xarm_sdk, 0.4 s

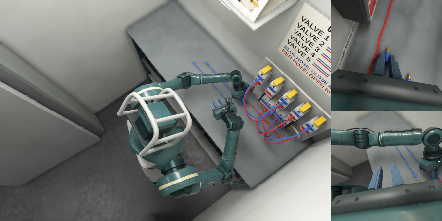R 387 102 248, 1 81 -59, 100 -1 0, 21. L 600 105 23, 17 -56 -81, -96 -30 1, 11. Base. Camera 104 -274 1393, 1 36 -93, 93 -34 -12
right.set_servo_cartesian([386.9, 101.6, 248.3, -179.9, -54.1, 89.5])
right.set_gripper_position(165)
left.set_servo_cartesian([599.7, 104.6, 23.0, 179.2, -36.0, -72.3])
left.set_gripper_position(87)
base.move(0.0, 0.0, 0.0)

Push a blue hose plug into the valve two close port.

right.set_servo_cartesian([386.9, 101.2, 248.6, -180.0, -54.1, 89.5])
left.set_servo_cartesian([592.6, 116.1, 46.6, 164.0, -42.6, -54.3])
left.set_gripper_position(0)
base.move(0.1, 0.0, 0.0)
